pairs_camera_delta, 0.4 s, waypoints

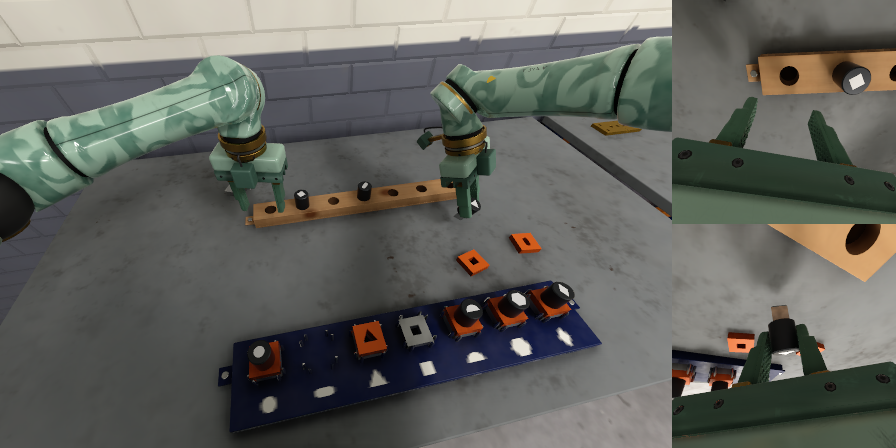R 264 -36 541, 32 80 51, 63 -58 51, 29. L -141 -38 523, 1 66 75, 100 5 -5, 60. Base. Head 0 49. Camera 442, 0 -66 -75

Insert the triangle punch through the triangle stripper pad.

R: position x=+8 y=-6 z=+2 rotation rx=-12.6 ry=+10.2 rz=-12.9 grip=-11 | L: position x=+0 y=+0 z=+0 | base forward=+0 left=+0 turn_left=+0.0 | head pan=+0.1 tilt=+0.0
